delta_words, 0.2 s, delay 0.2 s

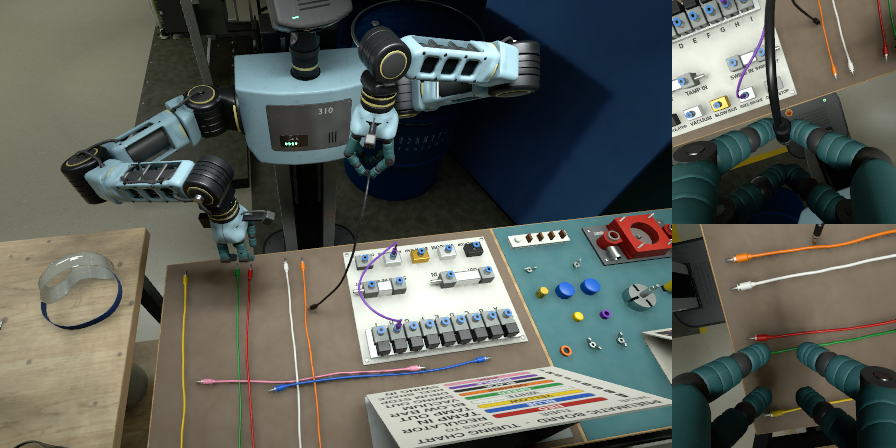R -180 727 440, 9 100 0, -2 0 -100, 17, tips 18 -17 131, 19 17 131, -19 16 131, -19 -17 131. L 79 574 546, -3 99 -12, -98 0 19, 5, tips 19 10 130, 19 -11 131, -19 -4 130, -19 6 130. Base. Camera 1786, 2 82 57, 100 -3 0

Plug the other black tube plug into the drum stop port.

R right 59 down 7 away 2 tipaway 0 close 1t500500500i500500500m500500500r500500500 L right 90 down 3 away 46 tipnear 1 cw 4 close 5t500479488i500537474m500532475r500468476 B500500500
